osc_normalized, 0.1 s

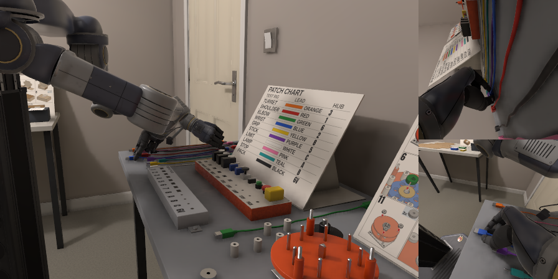R 219 204 15, -50 -19 -84, -32 95 -3, 2, tips 15 34 125, 16 57 126, 7 45 63, -10 43 56, -22 42 51. L 527 316 13, 77 25 -58, -34 94 -5, 3, tips 15 -33 124, 16 -57 126, 6 -45 62, -10 -42 56, -22 -42 51. Base. Camera 474 -865 316, 0 98 -22, 100 0 0

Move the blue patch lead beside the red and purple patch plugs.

[0.000, 0.000, 0.000, 0.000, 0.000, 0.000, 1.00, -0.004, -0.063, 0.022, -0.010, 0.059, 0.025, 0.000, 0.000, 0.000, 0.000, 0.000, 0.000, 0.000, 0.000, 0.000, 0.000, 0.000, 0.000, 0.000, 0.000, 0.000, 1.00, -0.008, 0.046, 0.015, -0.007, -0.042, 0.016, 0.000, 0.000, 0.000, 0.000, 0.000, 0.000, 0.000, 0.000, 0.000, 0.000, 0.000, 0.000]
